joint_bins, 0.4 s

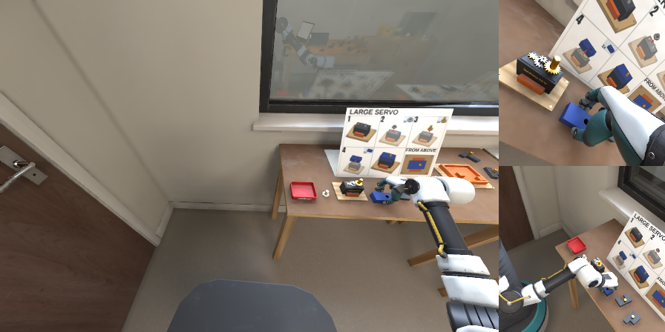R joints 18 47 86 48 -65 -4, 516 -507 20, 0 0 -100, 100 1 0, 33, tips 15 22 124, 24 69 125, 6 70 125, -10 40 65, -21 39 58. Torso joints 300. Base. Camera 108 1 600, 68 6 -73, 7 -100 -1

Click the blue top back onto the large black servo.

128 137 138 133 121 136 46 129 134 125 128 123 126 128 123 126 128 128 126 128 128 126 128 128 128 128
